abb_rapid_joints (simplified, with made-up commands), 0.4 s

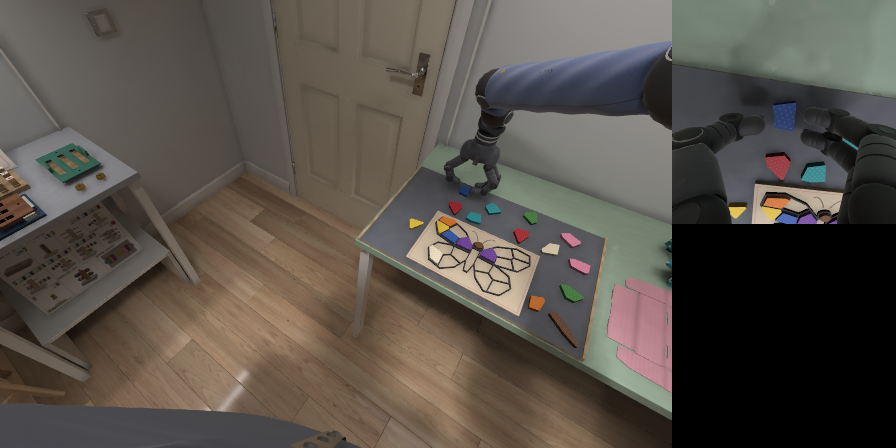R joints 99 0 -138 52 -53 35 -114, 1008 -26 32, 0 0 -100, -10 -99 -1, 43, tips 0 -34 159, 15 32 160, -15 32 160. Torso joints 681. Camera 130 31 715, 60 29 -75, 43 -90 0
MoveAbsJ [98.7,-0.2,-138.3,51.8,-53.0,34.7,-113.9], v10, fine, tool0;
g_MoveTo 43.2;
Set_thumb [0.0,-33.6,158.6];
Set_index [15.2,32.1,160.3];
Set_middle [-15.2,32.0,160.2];
Set_torso [681.3];

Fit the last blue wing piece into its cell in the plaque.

MoveAbsJ [98.1,0.1,-137.2,51.2,-54.1,33.9,-115.0], v20, fine, tool0;
g_MoveTo 38.1;
Set_thumb [0.0,-31.2,158.6];
Set_index [15.2,30.0,160.3];
Set_middle [-15.2,30.9,160.2];
Set_torso [677.8];
